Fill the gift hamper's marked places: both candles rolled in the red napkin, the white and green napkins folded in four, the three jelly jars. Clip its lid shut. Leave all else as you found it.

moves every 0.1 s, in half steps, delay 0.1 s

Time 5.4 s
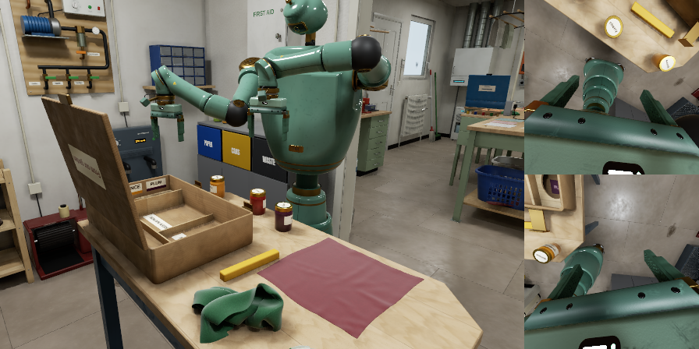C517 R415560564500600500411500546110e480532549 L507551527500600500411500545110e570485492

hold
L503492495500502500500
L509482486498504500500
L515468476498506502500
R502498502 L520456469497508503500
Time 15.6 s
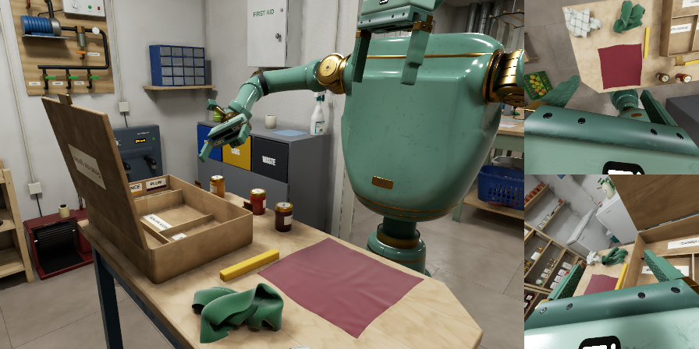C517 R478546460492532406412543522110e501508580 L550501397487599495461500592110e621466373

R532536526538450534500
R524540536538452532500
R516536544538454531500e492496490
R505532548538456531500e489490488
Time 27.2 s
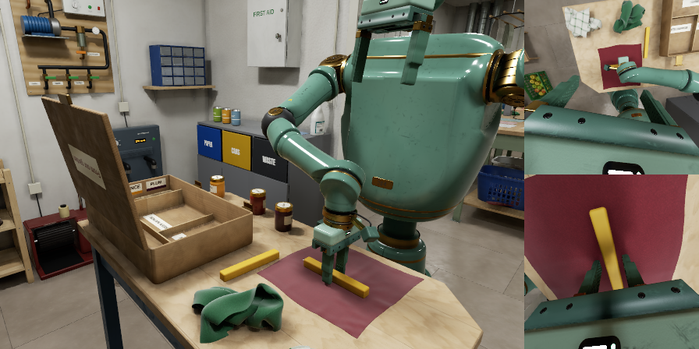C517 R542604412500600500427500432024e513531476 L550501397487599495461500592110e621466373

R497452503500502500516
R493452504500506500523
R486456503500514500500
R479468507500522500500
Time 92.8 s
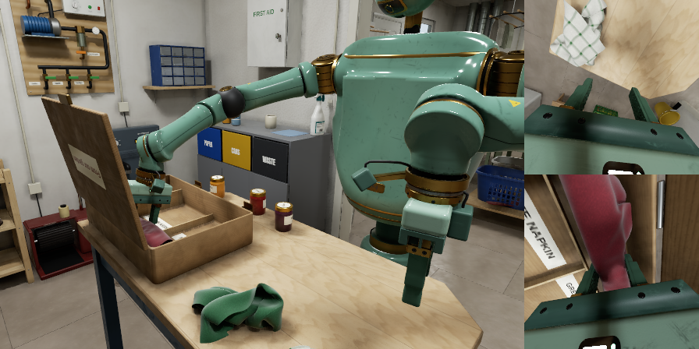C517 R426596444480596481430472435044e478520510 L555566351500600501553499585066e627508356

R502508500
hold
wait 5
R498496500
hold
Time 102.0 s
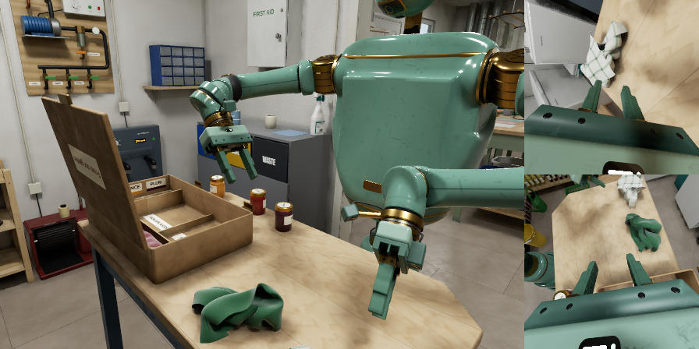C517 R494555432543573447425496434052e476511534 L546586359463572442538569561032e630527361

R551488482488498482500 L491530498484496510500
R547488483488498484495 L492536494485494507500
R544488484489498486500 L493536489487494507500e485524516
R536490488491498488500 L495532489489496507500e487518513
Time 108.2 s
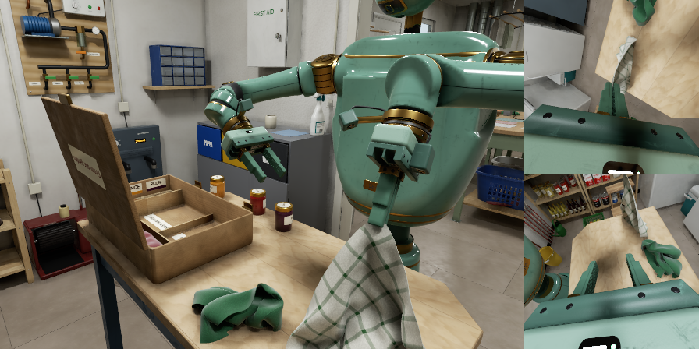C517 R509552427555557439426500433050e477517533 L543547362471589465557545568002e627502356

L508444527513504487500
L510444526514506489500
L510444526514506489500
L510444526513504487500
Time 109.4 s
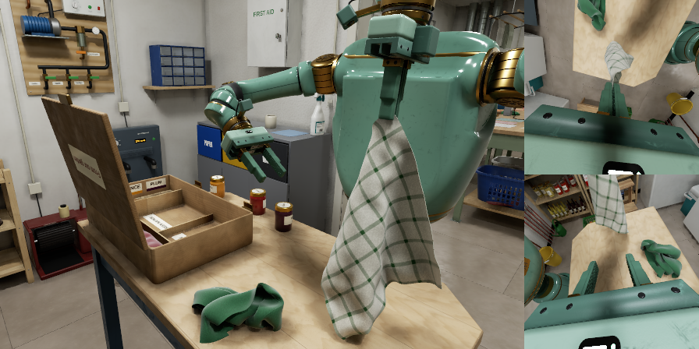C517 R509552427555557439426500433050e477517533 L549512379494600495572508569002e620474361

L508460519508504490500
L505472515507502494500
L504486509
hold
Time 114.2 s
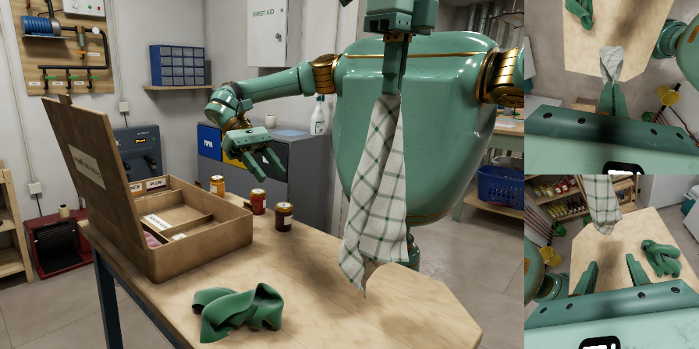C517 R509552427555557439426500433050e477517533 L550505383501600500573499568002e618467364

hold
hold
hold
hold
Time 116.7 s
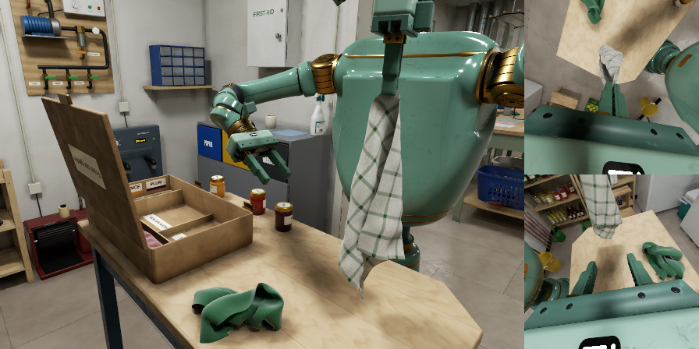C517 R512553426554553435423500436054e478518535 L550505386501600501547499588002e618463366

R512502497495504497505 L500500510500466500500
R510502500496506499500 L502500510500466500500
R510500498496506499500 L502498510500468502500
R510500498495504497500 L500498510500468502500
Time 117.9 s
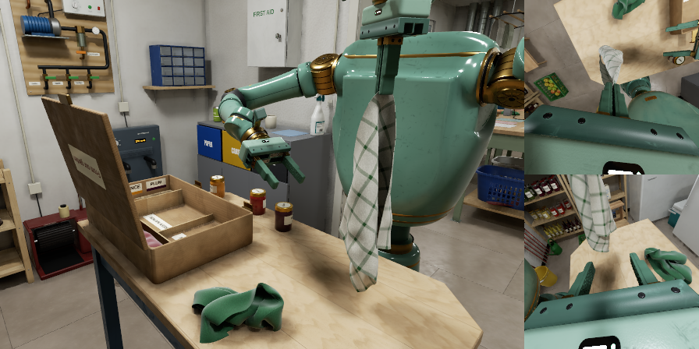C517 R518554425550545426418499443063e480522537 L550505392500600501477499597002e620454371

R510502498495504497500 L502498510500468500500
R512502499495504497500 L502500510500468500500
R510502500496504499500 L500498510500468500500
R510502498498504498500 L500500510500468500500
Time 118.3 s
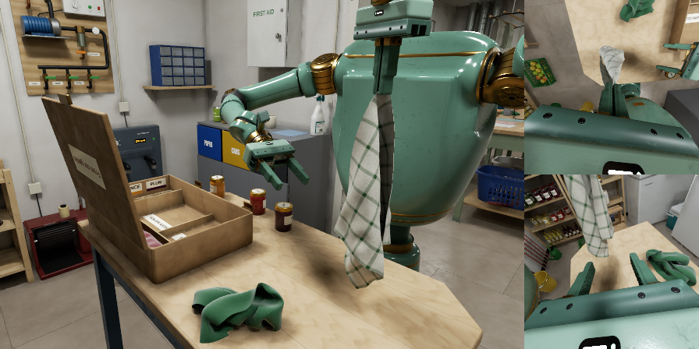C517 R520555424549541423416499446063e480523537 L550505393500600501455499589002e620451373

R510502498497504497505 L500500510500466500500
R510502498495504497500 L500500508500466500500
R510502500495504497500 L502498510500468500500
R510502498495506497500 L502498510500468500500
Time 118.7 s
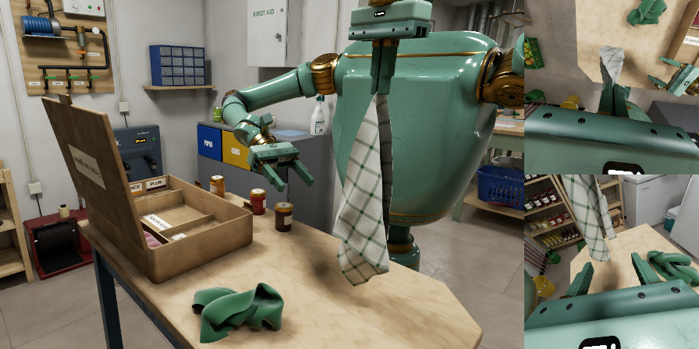C517 R522556424548538421414500449068e481524538 L550506396500600500433500574002e620447376

R510502498 L500500510500468500500
R512502497496504499500 L500500510500468500500
R510502498495504497500 L500498510500468500500e501496504
R510502500497504497500 L502498508500468500500e500500502
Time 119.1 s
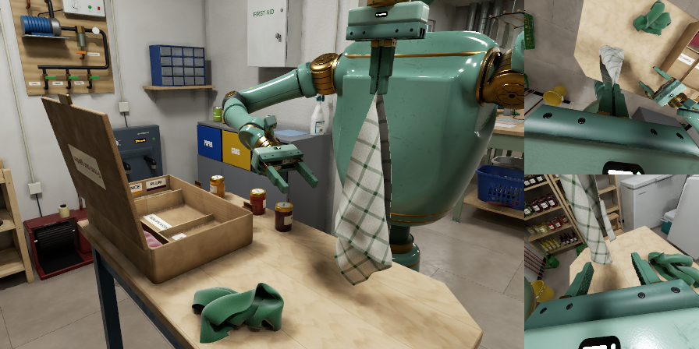C517 R524556423545535418413500451068e481525538 L550506397500600500419500559002e620445378

R510502500497504497504 L502500508500468500500e500502500
R510502498496504499500 L500500508500470500500e498502498
R510502498496504499497 L500500508500472500500e497506495
R508502498498504498500 L502498508500478500500e500502498
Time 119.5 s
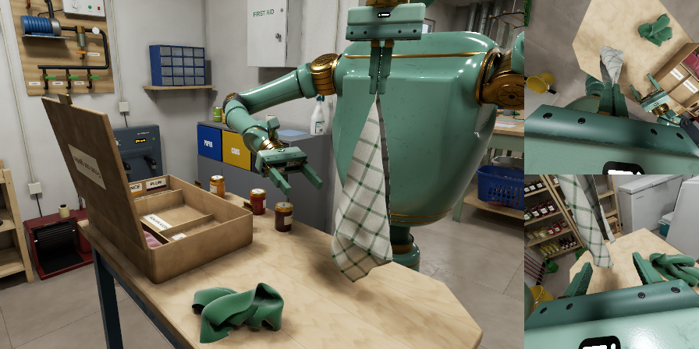C517 R526557423544532416411500454072e481526538 L550506399500600500408500539002e620445378

R506502499 L501500506500484500500
hold
hold
hold
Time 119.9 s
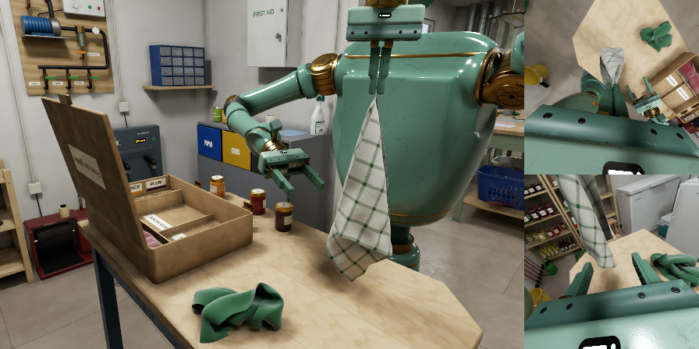C517 R527557423543531415411500455069e482528538 L550506400500600500405500530002e619445379

L502498500500498500500
hold
hold
hold
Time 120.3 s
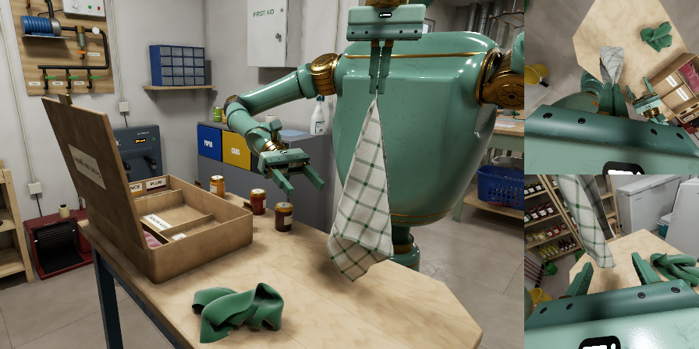C517 R527557423543531415411500455069e482528538 L550506400500600500404500529002e619445379

hold
hold
hold
hold
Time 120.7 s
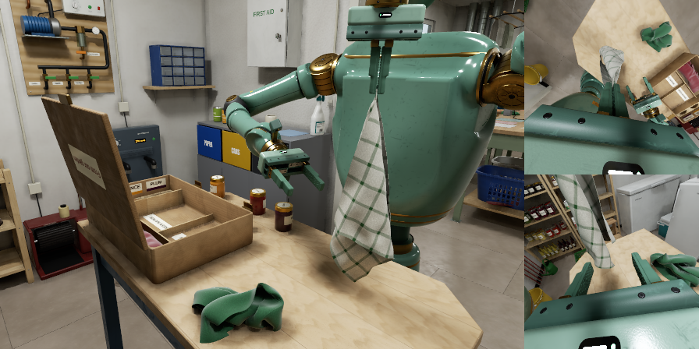C517 R527557423543531415411500455069e482528538 L550506400500600500404500529002e619445379

R502500502
hold
hold
hold
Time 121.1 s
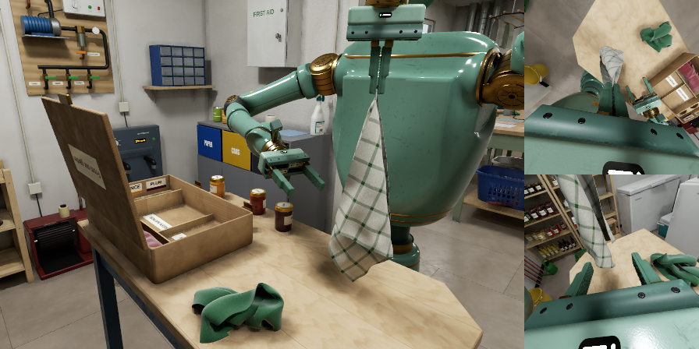C517 R527557423543531415411500455069e482528538 L550506400500600500404500529002e619445379

R500500500
hold
hold
hold
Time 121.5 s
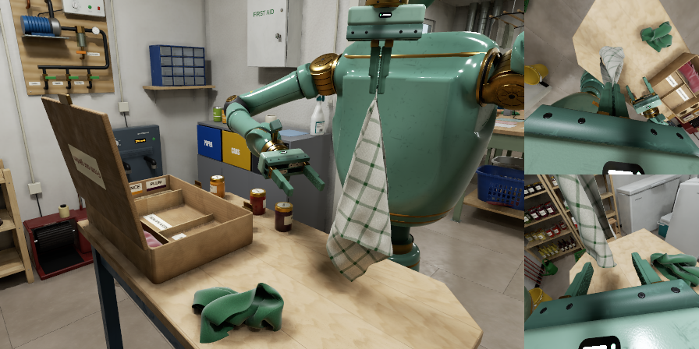C517 R527557423543531415411500455069e482528538 L550506400500600500404500529002e619445379

hold
hold
hold
hold
hold
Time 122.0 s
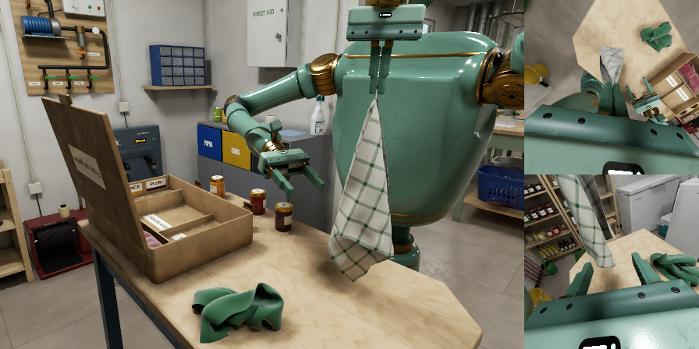C517 R527557423543531415411500455069e482528538 L550506400500600500404500529002e619445379

hold
hold
hold
hold
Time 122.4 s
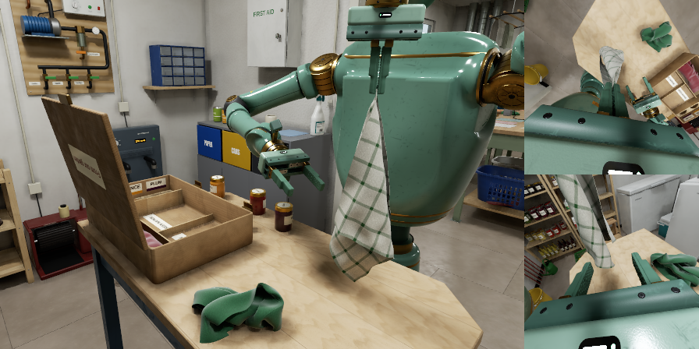C517 R527557423543531415411500455069e482528538 L550506400500600500404500529002e619445379

hold
hold
hold
hold
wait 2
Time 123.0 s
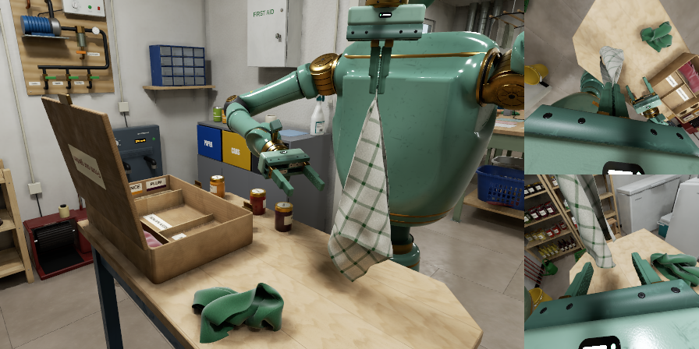C517 R527557423543531415411500455069e482528538 L550506400500600500404500529002e619445379

hold
hold
hold
hold
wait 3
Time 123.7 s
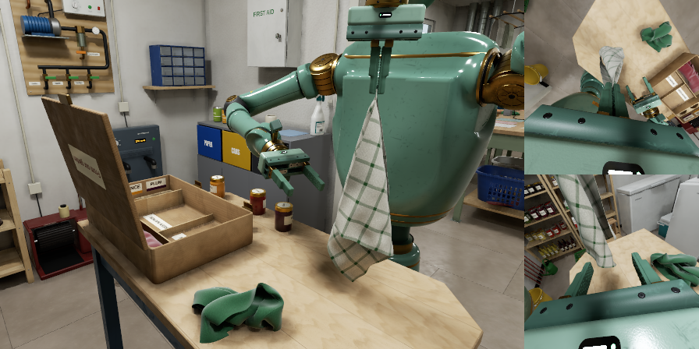C517 R527557423543531415411500455069e482528538 L550506400500600500404500529002e619445379

hold
hold
hold
hold
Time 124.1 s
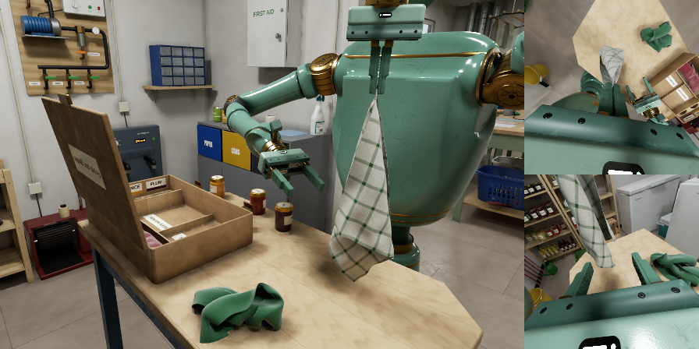C517 R527557423543531415411500455069e482528538 L550506400500600500404500529002e619445379

hold
hold
hold
hold
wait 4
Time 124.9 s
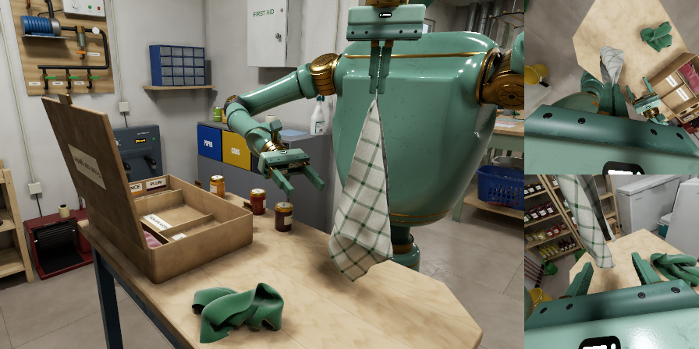C517 R527557423543531415411500455069e482528538 L550506400500600500404500529002e619445379

hold
hold
hold
hold
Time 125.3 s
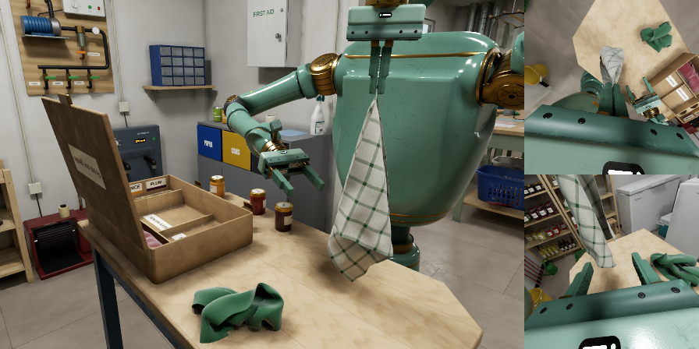C517 R527557423543531415411500455069e482528538 L550506400500600500404500529002e619445379

hold
hold
hold
hold
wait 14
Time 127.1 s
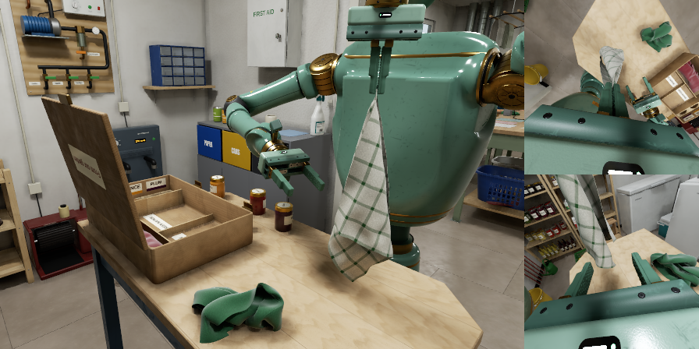C517 R527557423543531415411500455069e482528538 L550506400500600500404500529002e619445379

hold
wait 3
R503500493498498498497
R505502485495494497489
R505506474495490497500
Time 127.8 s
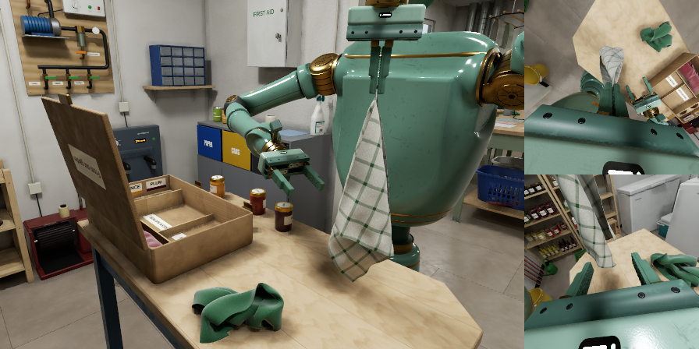C517 R527557422544530415411501454058e481527536 L550506400500600500404500529002e619445379

R505508466495488497491 L500500500
R508508461495488497500
R509508459493486497491
R508508455493486495500
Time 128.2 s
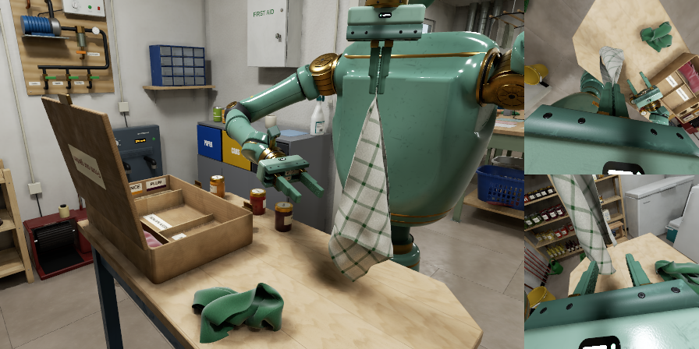C517 R528559416551527418415501448049e483534531 L550506400500600500404500529002e619445379

R510508455493486495495
R513508458493488497500
R518510461495492497500
R522510462498496498500
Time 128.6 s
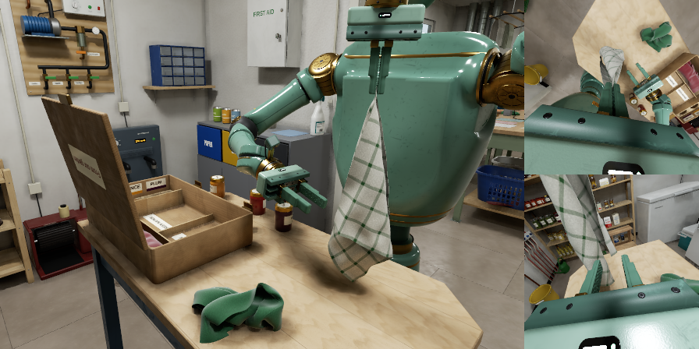C517 R530561406560521423421500439035e489544521 L550506400500600500404500529002e619445379

R527510463
R526508468
R524508470500500500503
R519506475
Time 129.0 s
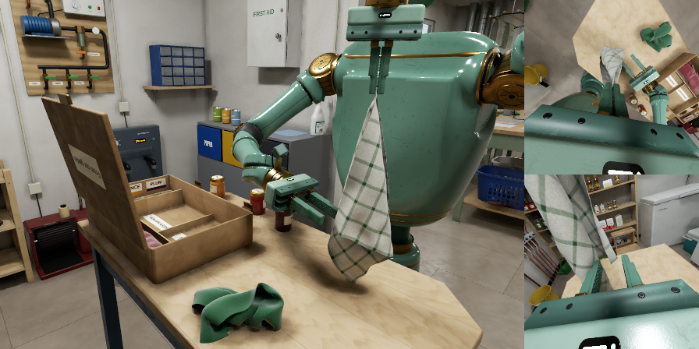C517 R536563399562520424422500437035e492547512 L550506400500600500404500529002e619445379

R515504482500502500496e501496479
R508502490
hold
R500500502500500500506
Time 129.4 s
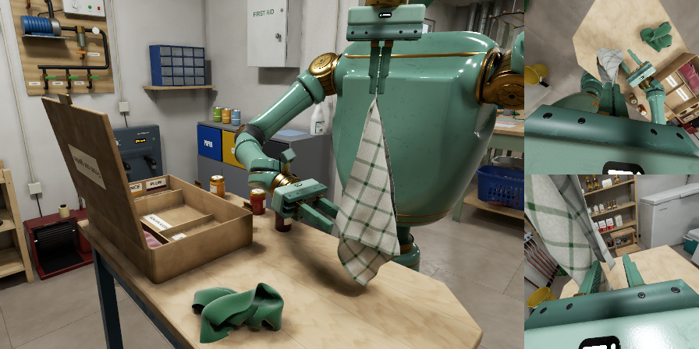C517 R539564394561520423422500438038e493547508 L550506400500600500404500529002e619445379

R500498502500500500490
hold
R500500500500500502492
hold
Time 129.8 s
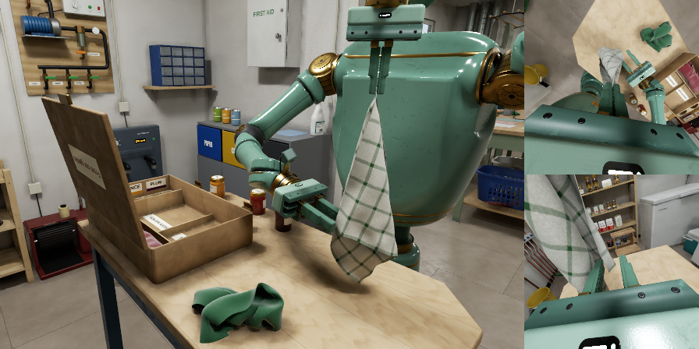C517 R539564394561520423422500438028e493547508 L550506400500600500404500529002e619445379

hold
R500498502
R500498502500500500490
R500498502500500500488
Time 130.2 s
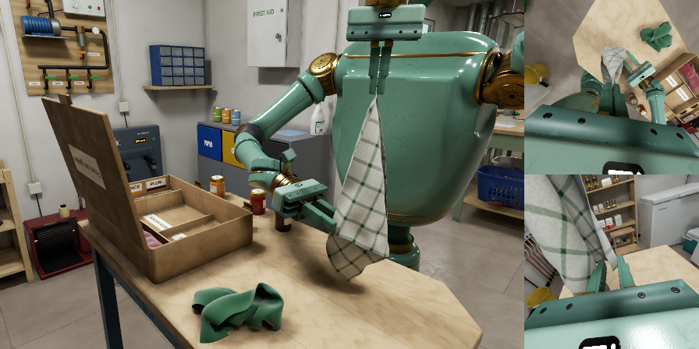C517 R539564394561520423422500438021e493547508 L550506400500600500404500529002e619445379

R502500500
R502500500500500500497
hold
R500498502500500500506
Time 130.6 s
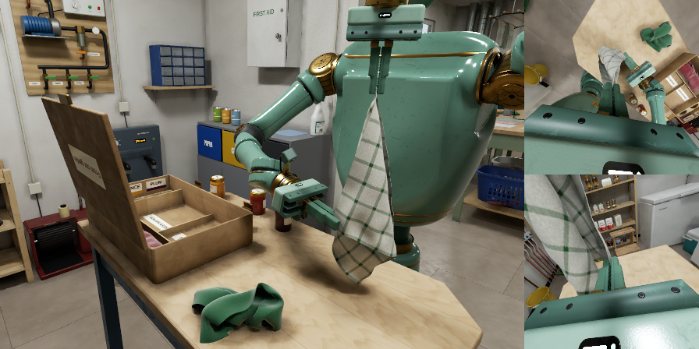C517 R539564394561520423422500438002e493547508 L550506400500600500404500529002e619445379

hold
hold
R500500500500500500495
hold
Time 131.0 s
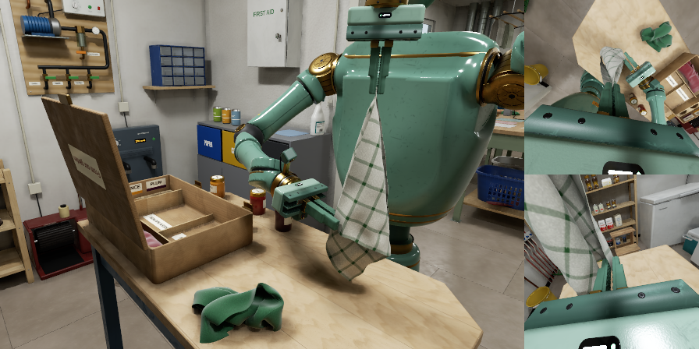C517 R539564395561520423422500438006e492546508 L550506400500600500404500529002e619445379

hold
hold
hold
hold
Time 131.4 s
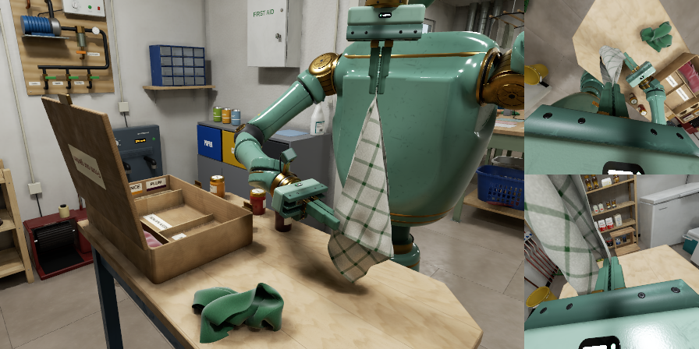C517 R539564395561520423422500438002e493547508 L550506400500600500404500529002e619445379

hold
hold
hold
hold
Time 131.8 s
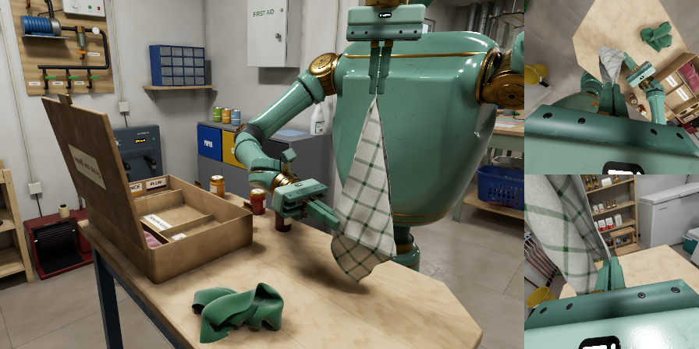C517 R539564395561520423422500438002e493547508 L550506400500600500404500529002e619445379

hold
hold
hold
hold
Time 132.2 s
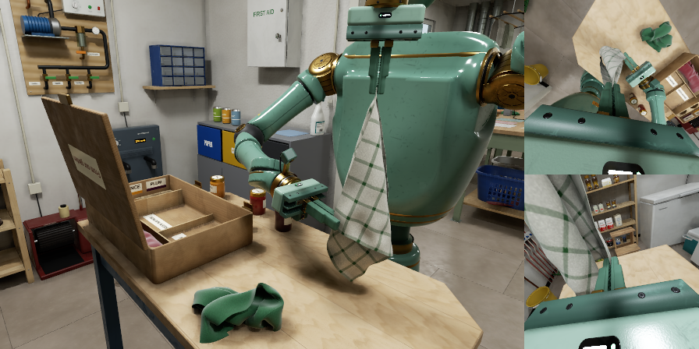C517 R539564395561520423422500438002e493547508 L550506400500600500404500529002e619445379

hold
hold
hold
hold
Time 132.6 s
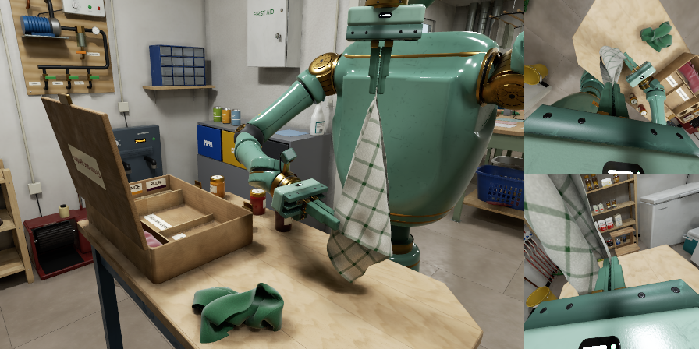C517 R539564395561520423422500438002e493547508 L550506400500600500404500529002e619445379

hold
hold
hold
hold
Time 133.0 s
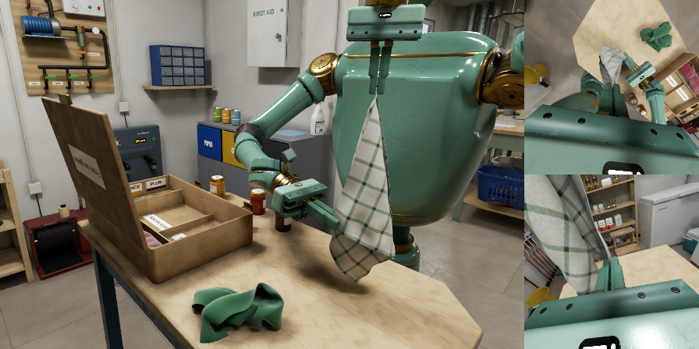C517 R539564395561520423422500438002e493547508 L550506400500600500404500529002e619445379

hold
hold
hold
hold
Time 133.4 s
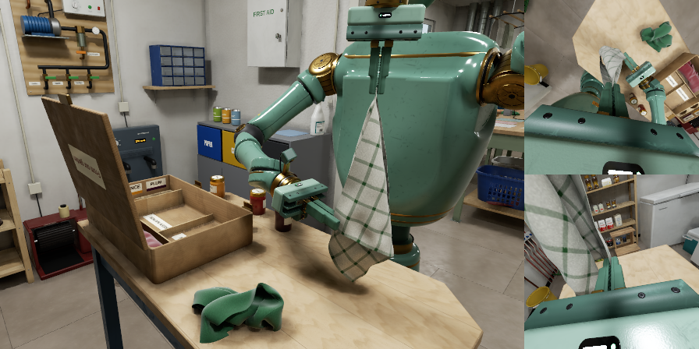C517 R539564395561520423422500438002e493547508 L550506400500600500404500529002e619445379

hold
hold
hold
hold
R498498502502498500500 L502498500500506500500
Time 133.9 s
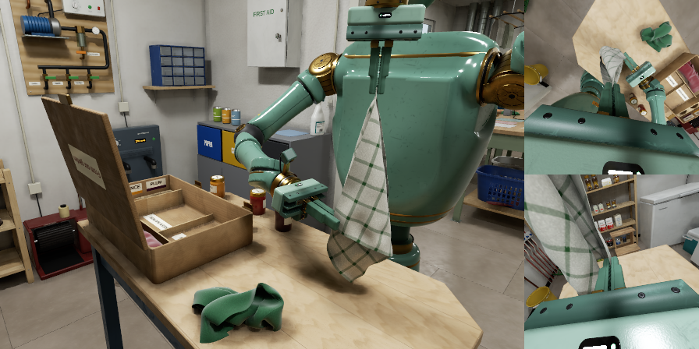C517 R539564395561520423422500438002e493547508 L550506400500600500404500529002e619445379

R497498505502498502500 L502498498500510500500
R494496508505500505500 L503500495500516500500
R492494510508500506500 L505500495500520500500
R490494512508498506500 L506500492500524500500
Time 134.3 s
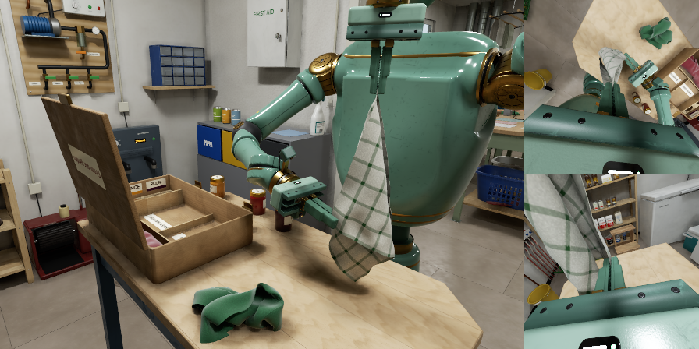C517 R538564396561524424422500437002e491545508 L550506399500600500407500538002e619446378

R491494514510498506500 L506500492500528500500
R491492516510498508500 L506502492500530500500
R489490517510498508500 L506502492500530500500
R489490517510498508500 L506502492500528500500
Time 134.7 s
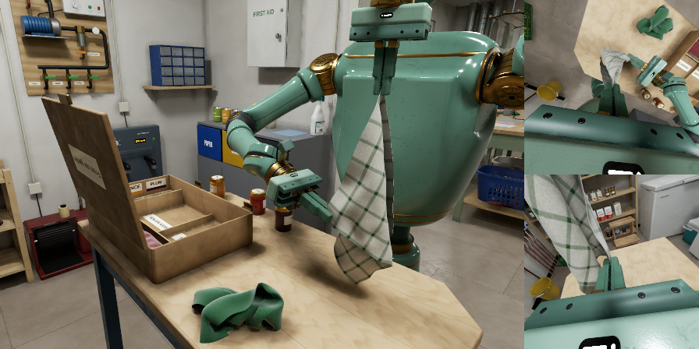C517 R535562399560532427423500437002e486538509 L552506397500600500417500556002e620449375

R489490517510498508500 L506502492500528500500
R489490517510498508500 L506502492500530500500
R489490517510498508500 L506502492500530500500
R491488516510498508500 L507502494500530500500
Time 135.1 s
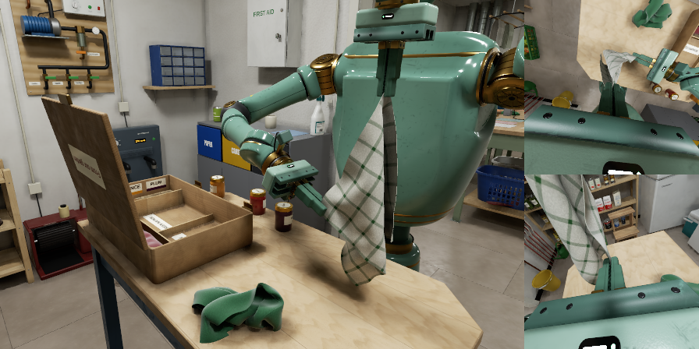C517 R533560402559540430423501436002e482530510 L553507396500600501431499572002e621452372

R491488516510498508500 L507502494498530500500
R491488516510500508500 L506502492498530500500
R489488517510500508500e486460503 L506504492500528500500
R492488518510498508500 L507504494500528500500
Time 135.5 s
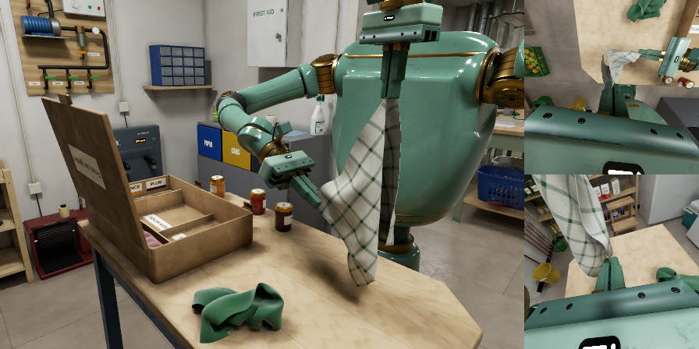C517 R531558405557548433423501436002e479523511 L554507394499600500448500585002e622455370

R492488518510498508500 L509504494500530500500
R493486516510498510500 L509504494500530502500
R493486516510498510500 L507504494500528502500
R491484516511500512500 L507506494499526504500
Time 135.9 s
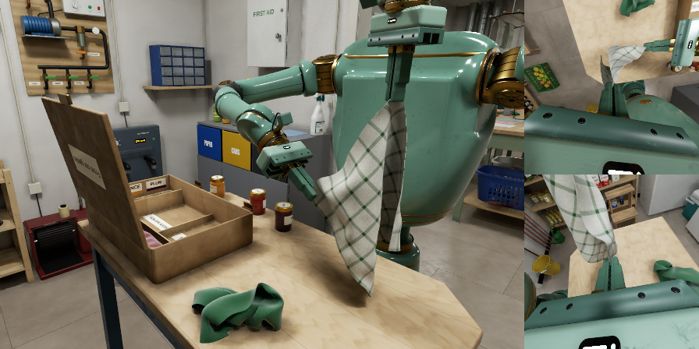C517 R529556409554557438424500435002e477516512 L556508393499600501467499594002e624458367

R490484519511500514500 L509506494498524509500
R492482520512500516500 L511508493498524511500
R495480522512502516500 L511510493498524511500
R493480522512502518500 L509514494498524511500
